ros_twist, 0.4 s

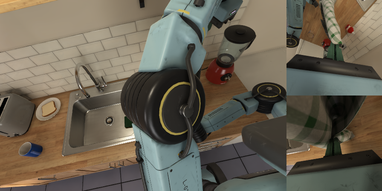R 386 119 1032, 53 15 -83, 1 -98 -18, 3. L 496 41 1498, 23 -6 -97, 90 39 19, 3. Camera 145 257 1773, 53 1 -85, -18 -98 -13

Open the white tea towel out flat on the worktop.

right_twist: {linear: {x: -0.105, y: -0.022, z: 0.038}, angular: {x: 0.08, y: 0.50, z: 0.09}}
right_gripper: {position: 0.000}
left_twist: {linear: {x: 0.069, y: 0.042, z: -0.028}, angular: {x: 0.13, y: -0.18, z: 0.02}}
left_gripper: {position: 0.006}
